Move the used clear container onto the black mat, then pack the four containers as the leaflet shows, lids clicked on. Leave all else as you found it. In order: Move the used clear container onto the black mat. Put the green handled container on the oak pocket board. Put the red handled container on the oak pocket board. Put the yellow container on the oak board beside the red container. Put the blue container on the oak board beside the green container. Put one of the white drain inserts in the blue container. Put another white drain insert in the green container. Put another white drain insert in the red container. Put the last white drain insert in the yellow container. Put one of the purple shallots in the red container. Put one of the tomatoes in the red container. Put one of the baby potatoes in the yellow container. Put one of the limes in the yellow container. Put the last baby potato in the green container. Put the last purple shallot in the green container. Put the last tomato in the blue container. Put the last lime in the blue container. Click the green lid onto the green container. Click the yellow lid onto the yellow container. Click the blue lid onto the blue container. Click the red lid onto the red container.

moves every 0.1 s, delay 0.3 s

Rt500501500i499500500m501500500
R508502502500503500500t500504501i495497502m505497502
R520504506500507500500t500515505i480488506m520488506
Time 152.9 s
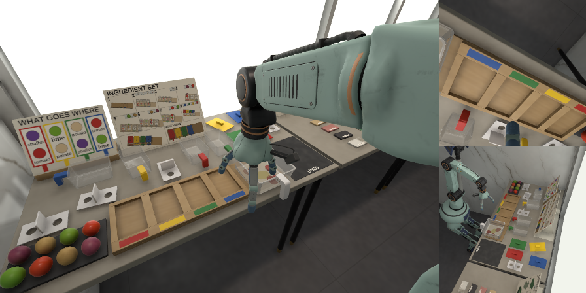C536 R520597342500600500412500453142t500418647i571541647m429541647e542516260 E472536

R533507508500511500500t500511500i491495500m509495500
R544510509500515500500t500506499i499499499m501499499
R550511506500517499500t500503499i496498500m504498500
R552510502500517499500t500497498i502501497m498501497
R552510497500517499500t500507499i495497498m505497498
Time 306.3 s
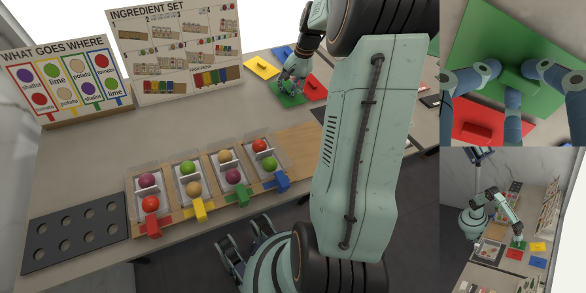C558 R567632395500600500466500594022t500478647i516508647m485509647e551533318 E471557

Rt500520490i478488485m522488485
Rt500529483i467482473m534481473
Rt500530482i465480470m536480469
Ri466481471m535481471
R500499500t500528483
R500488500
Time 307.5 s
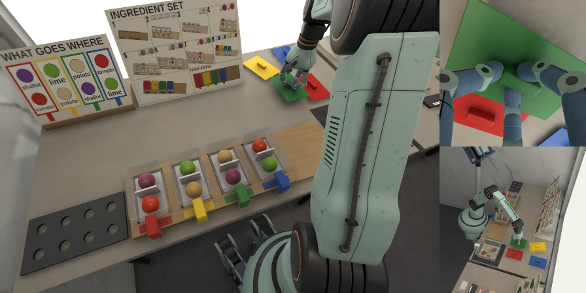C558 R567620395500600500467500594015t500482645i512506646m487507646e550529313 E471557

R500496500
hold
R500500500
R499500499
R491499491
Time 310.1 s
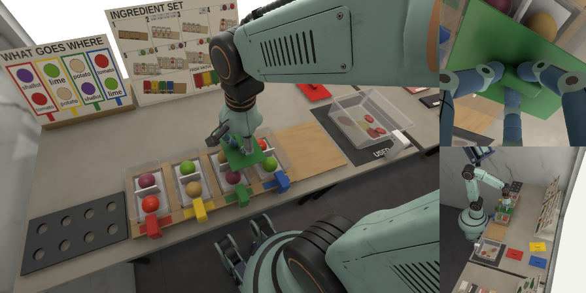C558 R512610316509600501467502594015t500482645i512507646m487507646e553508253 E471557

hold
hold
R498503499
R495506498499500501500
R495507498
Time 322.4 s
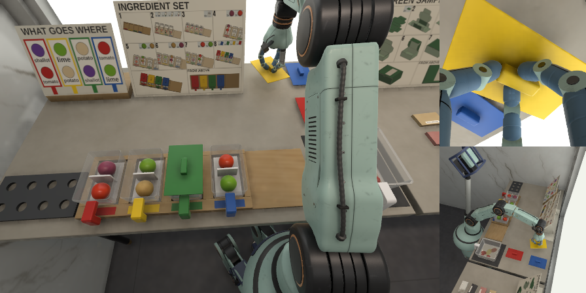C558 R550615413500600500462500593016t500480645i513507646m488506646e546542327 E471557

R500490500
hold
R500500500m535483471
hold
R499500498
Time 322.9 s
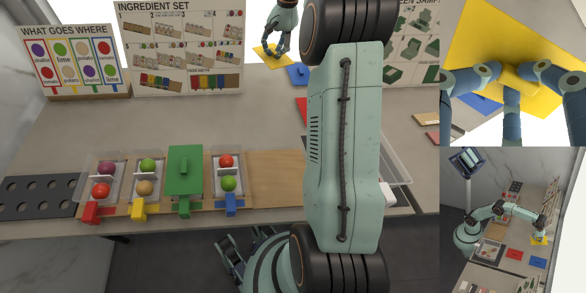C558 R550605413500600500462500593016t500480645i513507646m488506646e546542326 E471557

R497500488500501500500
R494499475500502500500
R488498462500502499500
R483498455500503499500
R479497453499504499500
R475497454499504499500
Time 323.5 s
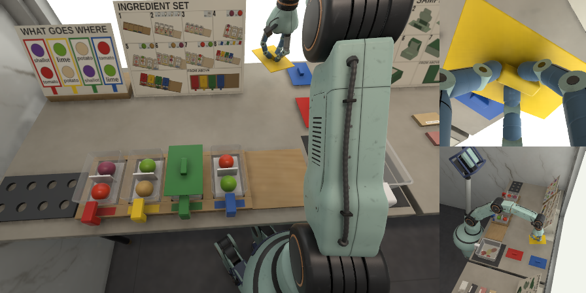C558 R548605405500600500464500593016t500480645i513507646m488506646e543532316 E471557

R473499457499503499500
R471500458499503500500
R469500460499503500500
R468500460499503499500
R466499461499503499500i464482470m535484471
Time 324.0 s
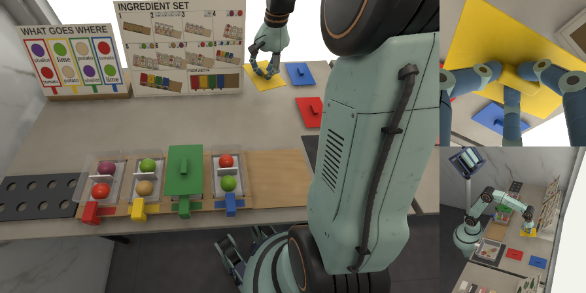C558 R535604380502600500470501595016t500480645i513507646m488506646e538518295 E471557

R463498462499503500500
R462498464499503500500
R462499464499504500500
R462500465499503500500
R461499466499503500500
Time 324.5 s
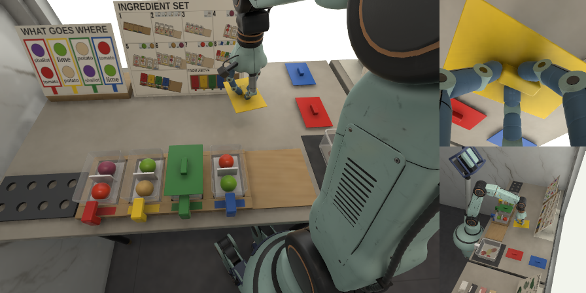C558 R516604358504600500476501597016t500481645i513507646m488506646e537512279 E471557

R460499466499503500500
R460500465499503500500
R460500465499503500500
R461499466499503500500
R462500467499503500500
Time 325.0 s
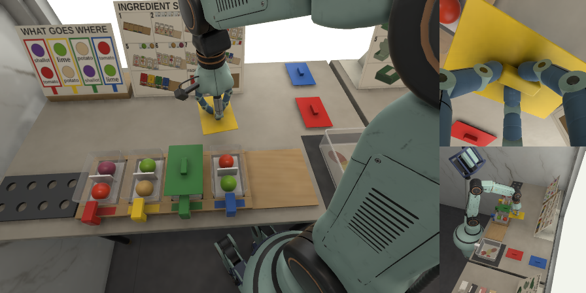C558 R494604339506600499482502598016t500481645i513507646m488506646e538510273 E471557

R461502467499503500500i464483469m536485471
R460503467499503500500
R459503466499503500500
R460505467499503500500
R462507470499503500500
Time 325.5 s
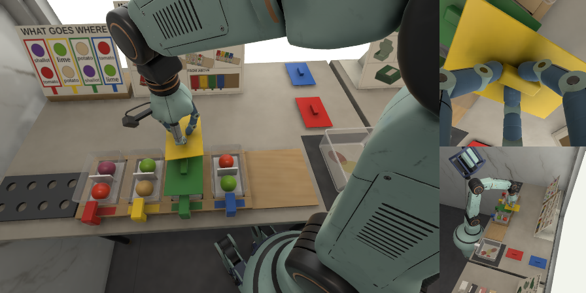C558 R473604320507600499488502599016t500481645i513507646m488507646e534511274 E471557

R471509477499503500500t500523486m536484470
R482510486
R491507493
hold
hold
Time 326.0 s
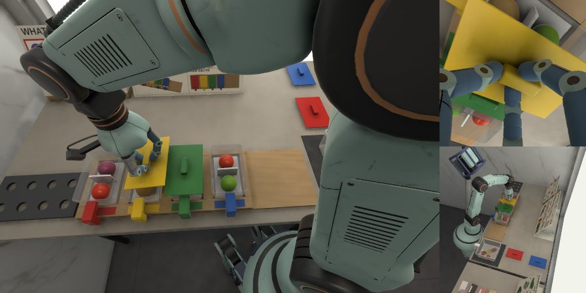C558 R455608304508600498493503600016t500481644i513507646m488507646e524514276 E471557

hold
R498503498501500500500
R496507496502500500500t500523488m537485470
R495508496503500500500
R495506497
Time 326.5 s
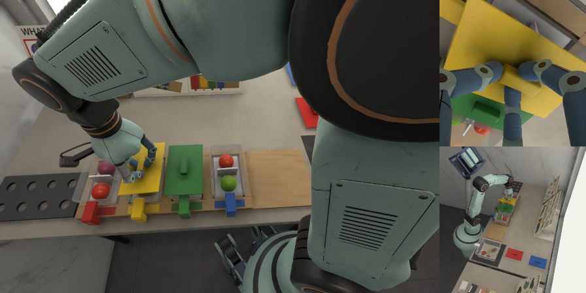C558 R453609303508600498493503600016t500481644i513507646m488507646e523514276 E471557

R495504500501500500500
R495502503
R496500504
R497500504500501501500
R499502502502500503500t500522487i462483468m536485471
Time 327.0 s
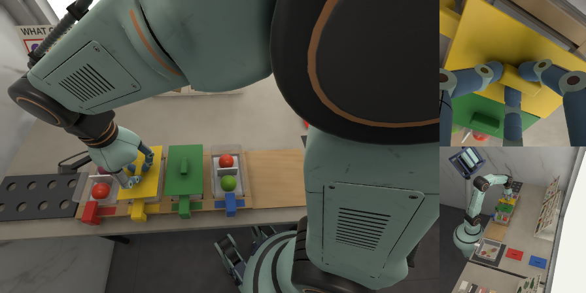C558 R451613302508600501493499600016t500481645i513507646m488507646e521515276 E471557

R501504499503500505500
R502505498503500505500i463484469
R502505499502500505500
R501506499
R502507499501500501500
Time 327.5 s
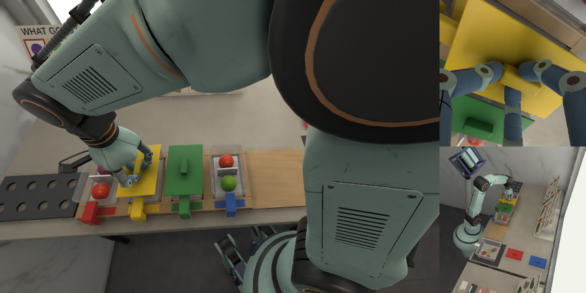C558 R450614303503600504494496600016t500482645i513508646m488507646e523514276 E471557

hold
Rt500521489m536486472
R501502499
R501498498
R501494499
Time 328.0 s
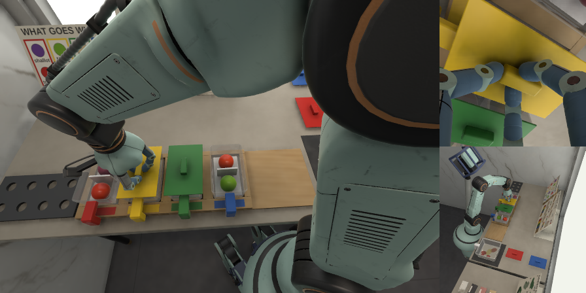C558 R450615303499600506494494600015t500482644i513508646m488507646e524513275 E471557

R501491499
R500493500
hold
hold
Rt500520489i462484468m536486471
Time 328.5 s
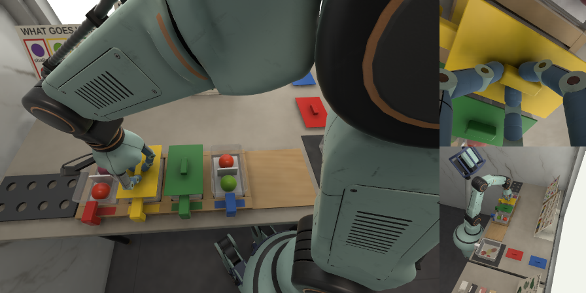C558 R451613302499600506494494600016t500482645i513508646m488507646e526513274 E471557

Rt500516492i470486478m529489480
R500503500t500505498i488495495m511496495
R501507500t500499500i501500500m499500500
R501505500t500497500i502502500m498501500
Rt500496499i504502499m497502499
Rt500488500i512507499m487508499
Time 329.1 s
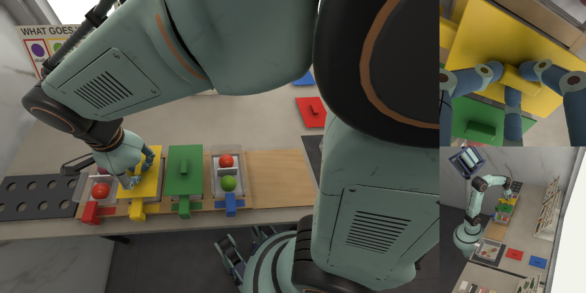C558 R451614302499600506494494600018t500480645i514508647m487508647e525513275 E471557

Rt500490501m486509499
Rt500495502i508505501m490506501
Ri503502501m497502501
R500498501
R504488503m501499500
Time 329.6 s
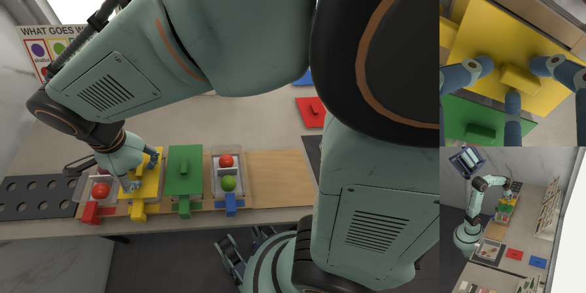C558 R451615302499600506494494600045t500469646i526515646m474516646e525513275 E471557

R509477508
R520475519
R530481530
R535488537
R538494540500500499500
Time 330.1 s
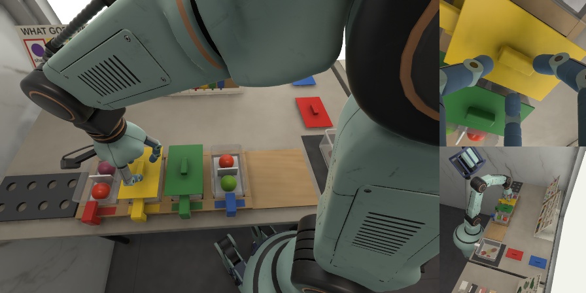C558 R456607307499600506494494600045t500470647i527515647m474515647e531511273 E471557

R538498540
R537500540
R537500541
R539500543
R539501542
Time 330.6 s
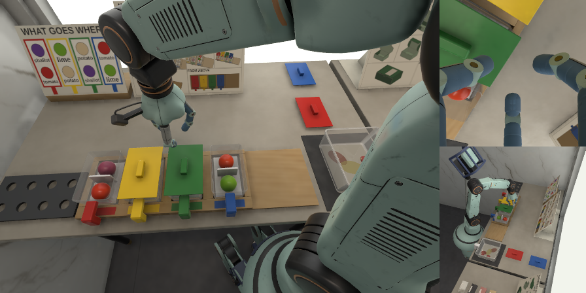C558 R476603328499600505494495600045t500470647i527516647m474515647e538510272 E471557

R539501541501500498500
R539501540
R539502539
R539502538
R541501538
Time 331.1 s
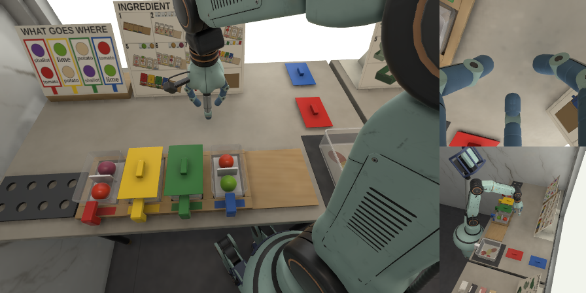C558 R497603351500600505494495600045t500470647i527516647m474515647e537511276 E471557

R542502537
R542502537
R542501538
R542500538
R542501537
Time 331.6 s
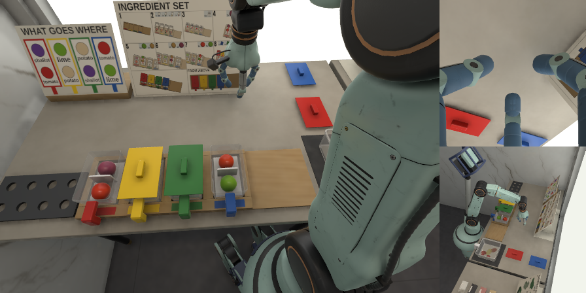C558 R520604371500600505494495600045t500470647i527516647m474515647e537514287 E471557

R541502536
R542501536501501499500
R543500535
R545499534501500499500
R546499534
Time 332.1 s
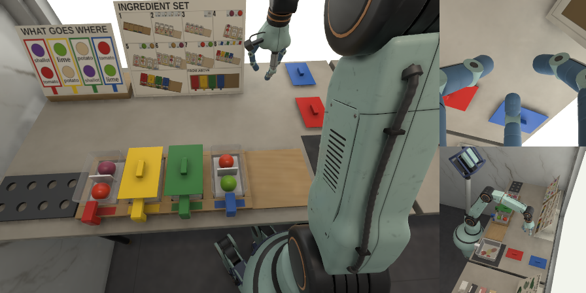C558 R543604391500600505494495600045t500470647i527516647m474515647e541522303 E471557

R544499534501500499500
R541500534
R540504533501500499500
R541509532
R538520530
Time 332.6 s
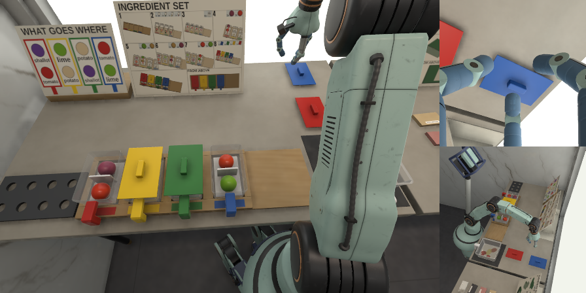C558 R568603410501600506494494600045t500470647i527516647m474515647e552536321 E471557

R532530525
R519532516
R506526506
R499515501
hold
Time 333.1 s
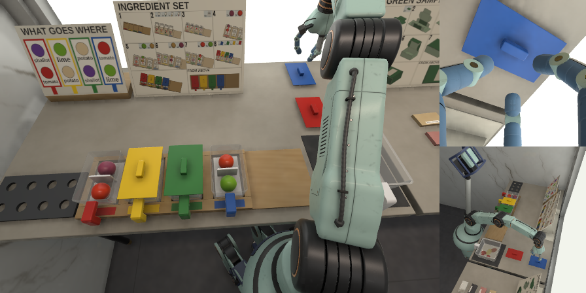C558 R586615424501600506494494600045t500470647i527516647m474515647e564559336 E471557

hold
hold
R500509500i499499500m501499500
R501519500
R501523500
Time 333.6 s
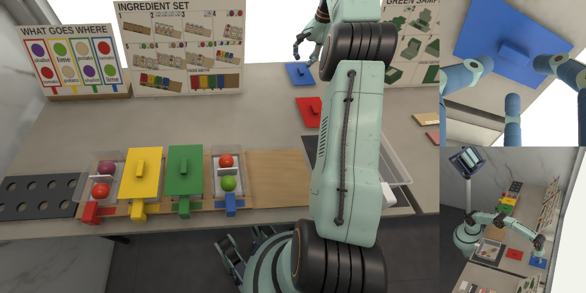C558 R586618424502600506494494600045t500470647i527516647m474515647e564558336 E471557

R500523500t500505500i495497500m504498500
R499521500m504498500
R499516500t500505500i495497500m505498500
R500509500t500505500i495497500m505498500
Rt500505500i495497500m504497500
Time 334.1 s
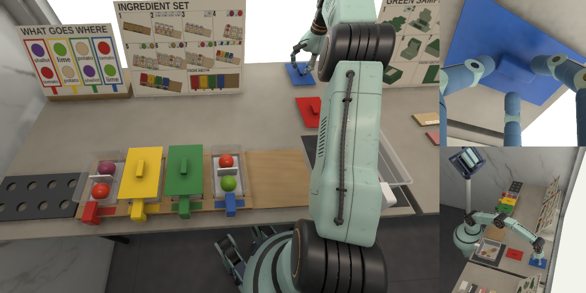C558 R586630424501600506494494600037t500474647i523513647m477513647e563559336 E471557

Rt500499500i495497500m504497500
Rt500498500i495497500m504497500
Ri495497500m505498500
Ri495497500m505498500
Ri499500500m505497500
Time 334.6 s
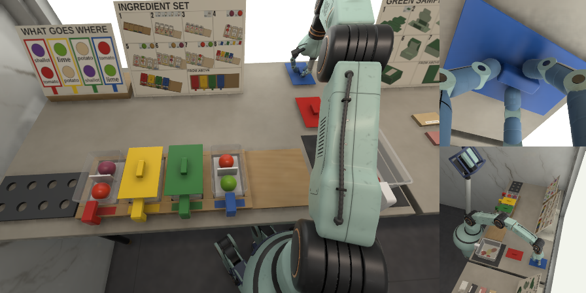C558 R586632424502600506494494600025t500477646i516509647m483510647e563559337 E471557

Rt500504499i492496496m507496497
Rt500516493i478488485m521488486
Rt500526486i467481473m532482474
Rt500528484i464480469m534481470
Rt500526485i465481470
R500499501
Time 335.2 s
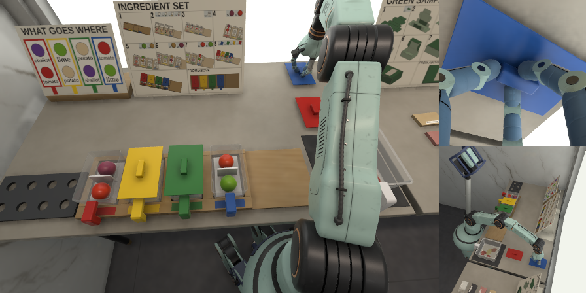C558 R586632424502600506494494600017t500479645i513506646m487507646e563559337 E471557

R500489501
R500478500
R500466500
R500460501
R500465501
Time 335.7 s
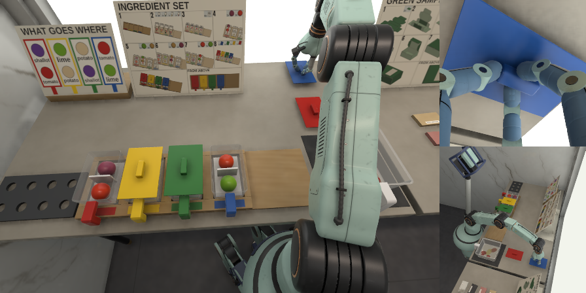C558 R586627424502600506494494600016t500480645i513506646m487506646e563559336 E471557

R500477500
R500488500
Ri465482471m534483472
hold
hold
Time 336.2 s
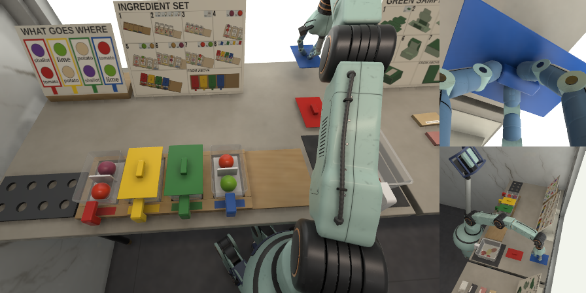C558 R586612425502600507494493600016t500480645i513506646m487506646e564560336 E471557

R492499489
R483499477500500499500i464483470
R474498465
R469499459499500499500
R467498457
R467498457499500499500
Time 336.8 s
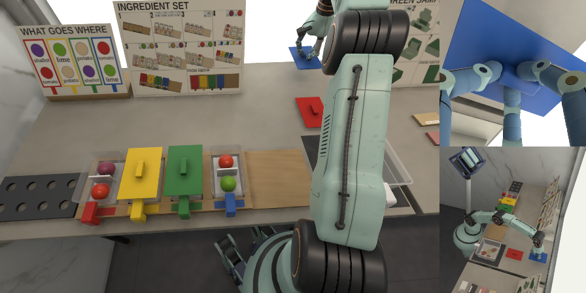C558 R581612418502600507494493600016t500481644i513506646m487506646e558543327 E471557

R468499457
R469499457
R470498456498500500500m535484472
R472498457498500499500
R472500457
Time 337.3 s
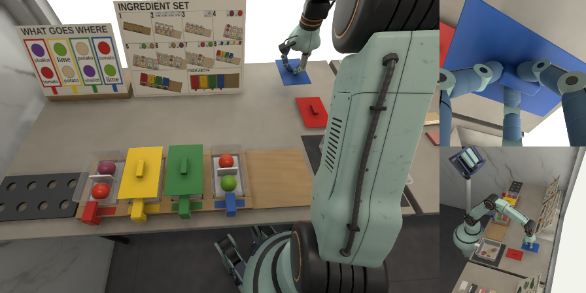C558 R563612394504600507494494600016t500481644i512507646m487506646e546523305 E471557

R472500458
R472498457498500500500
R473497457498500499500
R473497456
R473497454
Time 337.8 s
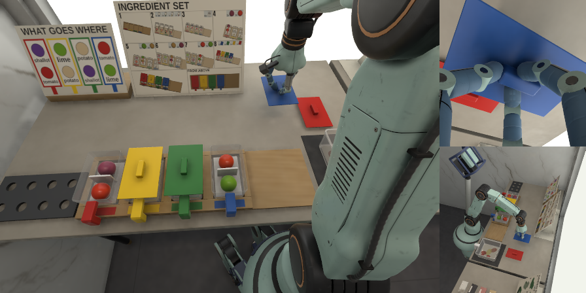C558 R547611370505600506494495600015t500481644i513507646m487507646e540513285 E471557

R473497455498500500500
R472498455t500523487i463483469m535484471
R472499456
R472499455499500500500
R473499454498500499500
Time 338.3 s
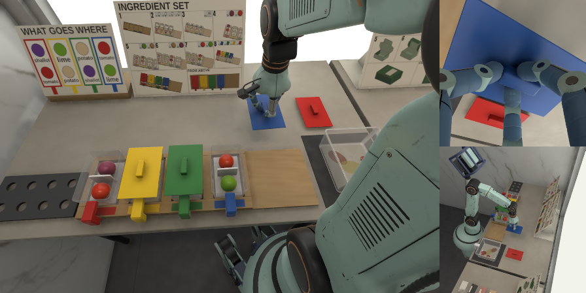C558 R532610345507600504494496600015t500481644i513507646m488507646e542508264 E471557

R474499454
R474499455
R475498456
R480499464498501500500
R486500476
